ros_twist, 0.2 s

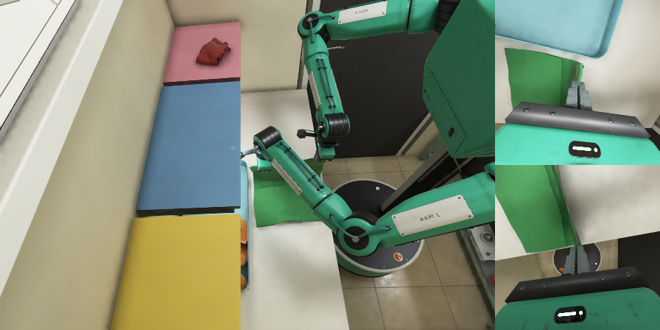R 422 -48 162, 9 -6 -99, 0 -100 6, 3. L 640 -31 154, 13 -13 -98, 4 -99 14, 3. Base. Camera 631 468 1027, 6 -50 -86, -100 2 -8

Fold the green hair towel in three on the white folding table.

right_twist: {linear: {x: 0.003, y: 0.147, z: 0.015}, angular: {x: -0.31, y: -0.03, z: 0.00}}
right_gripper: {position: 0.002}
left_twist: {linear: {x: 0.000, y: 0.148, z: 0.023}, angular: {x: -0.29, y: 0.01, z: 0.00}}
left_gripper: {position: 0.000}
cmd_vel: {linear: {x: 0.000, y: 0.000}, angular: {z: 0.00}}
